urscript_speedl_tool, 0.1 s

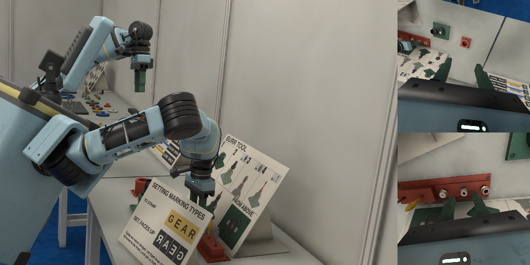R 46 569 1380, 0 100 0, -49 0 87, 40. L -195 243 1716, 6 99 -15, -36 17 92, 55. Camera 634, 2 22 98, 100 -9 0

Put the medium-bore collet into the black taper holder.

speedl(in_tool([0.000, 0.000, 0.019, 0.00, 0.00, 0.00]), a=5) # right
rq_move(163) # right
speedl(in_tool([0.000, 0.000, 0.000, 0.00, 0.00, 0.00]), a=5) # left
rq_move(128) # left
